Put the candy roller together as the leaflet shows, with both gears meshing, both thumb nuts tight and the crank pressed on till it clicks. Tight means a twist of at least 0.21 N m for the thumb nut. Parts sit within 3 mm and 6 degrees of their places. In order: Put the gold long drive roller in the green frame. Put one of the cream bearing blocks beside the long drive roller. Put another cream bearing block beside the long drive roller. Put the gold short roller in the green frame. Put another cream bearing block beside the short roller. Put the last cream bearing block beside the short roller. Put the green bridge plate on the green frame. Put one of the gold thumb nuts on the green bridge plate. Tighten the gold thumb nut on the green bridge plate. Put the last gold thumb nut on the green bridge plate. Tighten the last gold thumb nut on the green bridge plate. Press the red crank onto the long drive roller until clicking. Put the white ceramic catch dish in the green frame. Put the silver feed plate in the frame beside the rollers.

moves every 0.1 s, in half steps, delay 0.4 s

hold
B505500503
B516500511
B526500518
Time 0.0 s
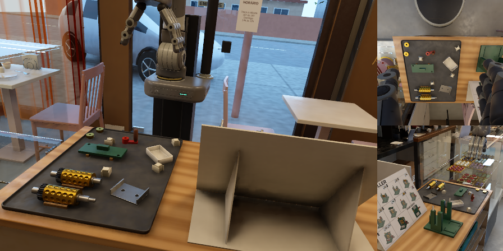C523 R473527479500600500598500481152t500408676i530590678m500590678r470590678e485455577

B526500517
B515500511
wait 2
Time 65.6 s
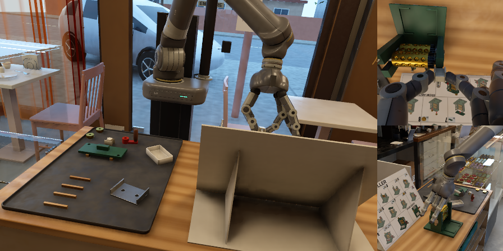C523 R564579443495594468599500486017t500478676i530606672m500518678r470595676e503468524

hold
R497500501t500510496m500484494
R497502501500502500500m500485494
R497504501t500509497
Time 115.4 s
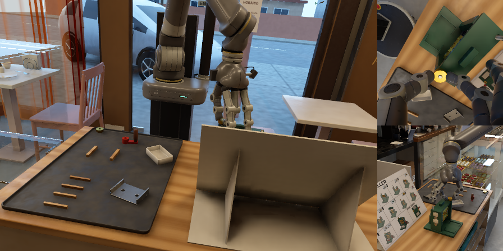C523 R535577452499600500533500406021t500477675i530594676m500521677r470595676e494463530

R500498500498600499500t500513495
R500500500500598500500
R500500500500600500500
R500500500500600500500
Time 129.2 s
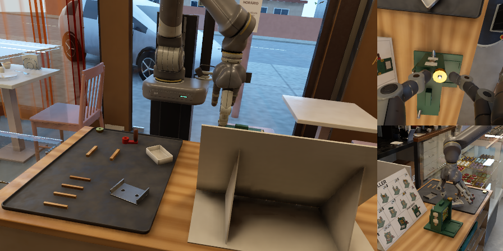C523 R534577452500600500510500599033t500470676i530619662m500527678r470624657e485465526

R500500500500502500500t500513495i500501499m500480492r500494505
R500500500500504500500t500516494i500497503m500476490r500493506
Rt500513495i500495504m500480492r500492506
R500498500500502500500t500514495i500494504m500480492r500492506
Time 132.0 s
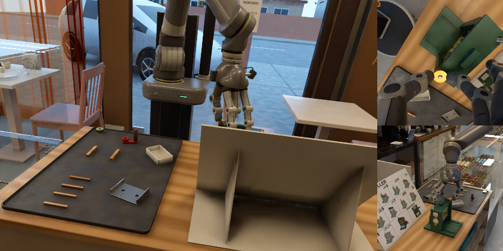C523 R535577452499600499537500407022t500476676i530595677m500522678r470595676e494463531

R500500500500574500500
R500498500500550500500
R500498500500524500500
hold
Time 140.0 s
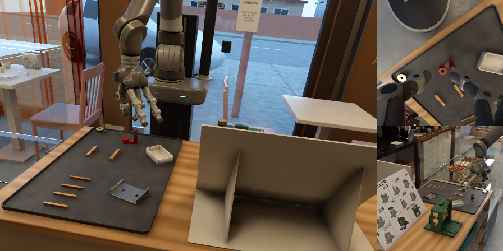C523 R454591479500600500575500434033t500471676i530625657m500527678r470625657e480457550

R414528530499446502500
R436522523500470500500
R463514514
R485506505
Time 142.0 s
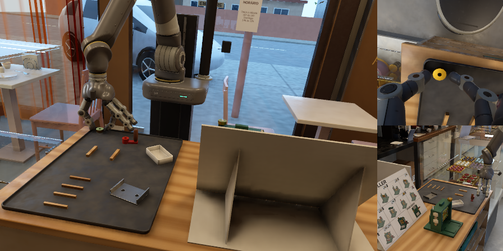C523 R425609489500600500600500499033t500470676i530625657m500527678r470625657e467463534

R509500499
hold
hold
hold
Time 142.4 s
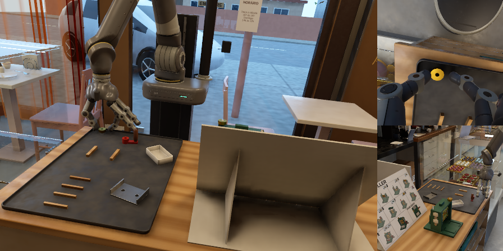C523 R428610489500600500600500499033t500470676i530625657m500527678r470625657e468462534

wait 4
R496508500e504504489
R490512503e499506485
R493508502
R496502500
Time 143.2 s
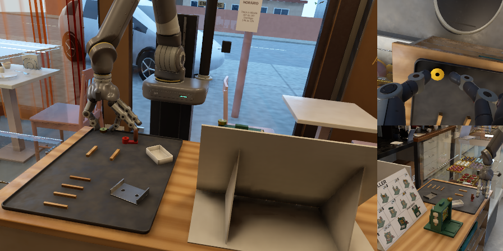C523 R429610489500600500600500499033t500470676i530625657m500527678r470625657e469462535

hold
hold
R500502500500502500500t500504500m500496500
hold
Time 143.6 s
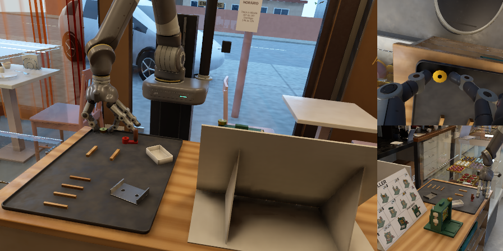C523 R428611489500600500600500499033t500471675i530625657m500527678r470625657e468463533

Rm500496500
Rt500500501m500499500
Rt500511497i500496503m500483494r500496503
Rt500521492i500493506m500468486r500493506
R500502500500500500500t500524490i500493506m500466484r500493506
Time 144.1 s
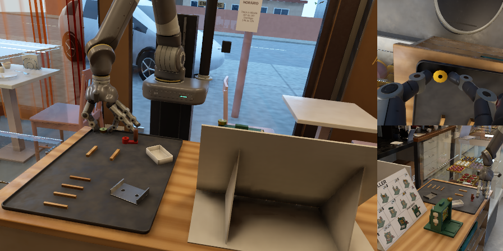C523 R428611489500600500600500498028t500473675i530625657m500525678r470625657e468463533

Rt500518493i500492506m500475489r500492506
Rt500516494i500492506m500478490r500492506
Rt500514495i500492506m500479492r500492506
R500498500i500492505m500480492r500492505
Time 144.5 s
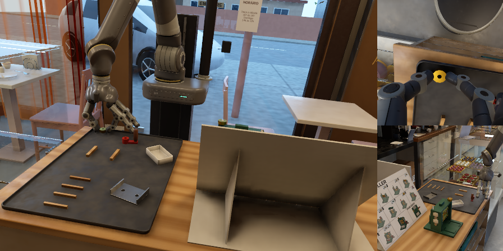C523 R428611489500600500600500498020t500476675i530621659m500519677r470621660e468463533

R500494500t500513495i500492505r500492505
R500484500i500492505m500481492r500492505
R504468500500498500500t500512496i500492505r500492505
R522444491500492500500i500492504m500482493r500493504
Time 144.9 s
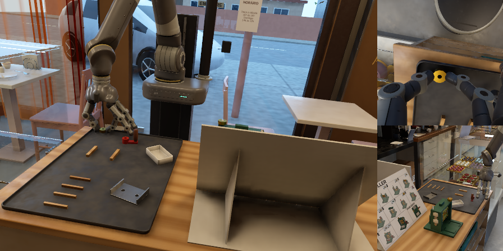C523 R428611489499600500600501498020t500476675i530612667m500519677r470612667e468463532

R547428483500486500500i500495502r500496502
R577436471500480500500i500497501r500498501
R598454460502474501500i500497501r500498501
R607466454503468499500
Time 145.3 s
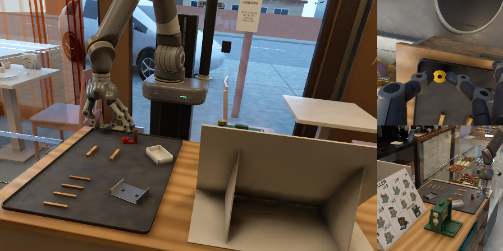C523 R428608489500600500600500499020t500476675i530603673m500520677r470603673e470462536

R609468455501466498500
R610468458501464498500
R610468458501462498500t500511496m500483493
R608470457501458498500
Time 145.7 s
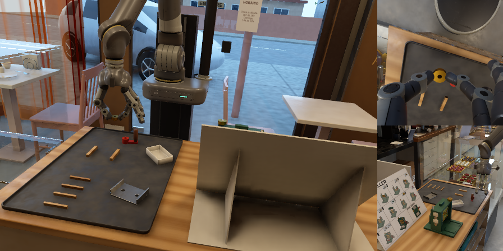C523 R444594483499600500599501514020t500476675i530597675m500520677r470598675e477458548

R607470459501458498500
R610470458501458498500
R608470457501456498500
R608470457499456497500
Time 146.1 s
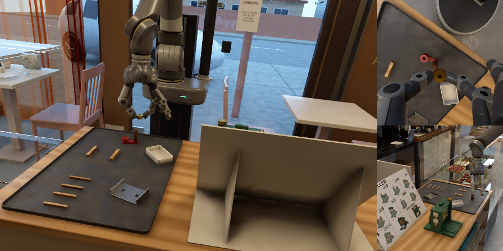C523 R468587473499600500591501541020t500476675i530595676m500520677r470597676e481457550

R610470458498456499500
R610468458500456500500
R609470455501458498500
R609470455499460497500
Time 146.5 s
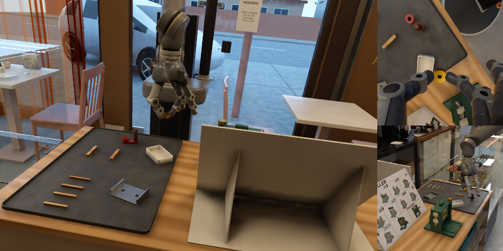C523 R492580464499600501573500568020t500476675i530595676m500520677r470597676e485458546

R608470457499462497500
R609468460501464498500
R610468458500466500500e542526451
R609468460498470499500
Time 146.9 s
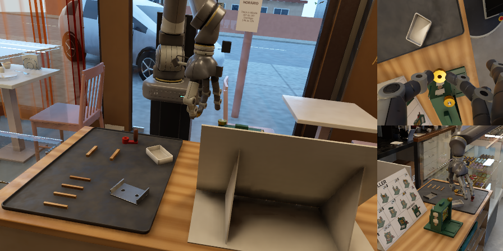C523 R517573454499600501546500589020t500476675i530595676m500520677r470597676e490460538

R606472463498474499500
R590500465498480499500
R571532469499488497500
R541544481499494497500
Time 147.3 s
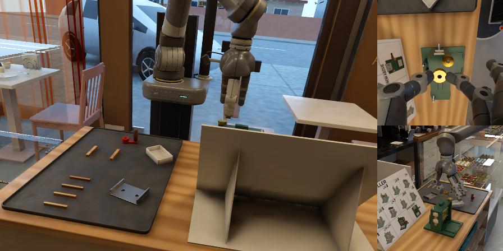C523 R541566445499600501519499598020t500476675i530595676m500520677r470597676e497465527

R511538493
R497520503
R495506502
hold
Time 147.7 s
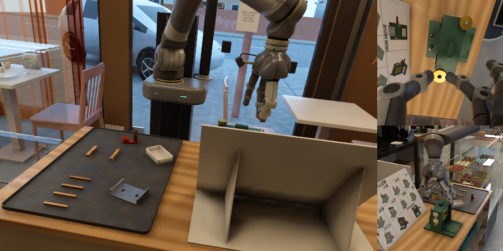C523 R561566437499600501504499600020t500476675i530595676m500520677r470597676e507474516

R500500500
hold
R499500504
R495500507
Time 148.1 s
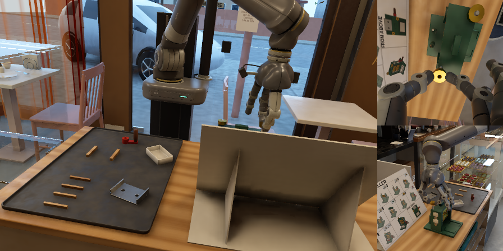C523 R563571437500600500503500600020t500476675i530595676m500520677r470597676e508475514

R495504507
R497508503
R500510500
R501510498
R500510500
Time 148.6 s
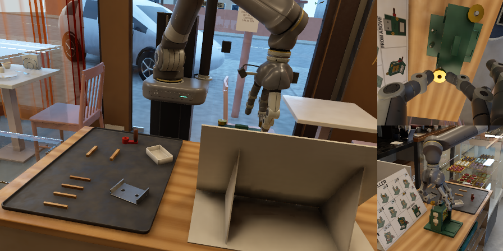C523 R563572437500600500503500600020t500476675i530595676m500520677r470597676e507475514

R500498500
hold
R500500500
hold
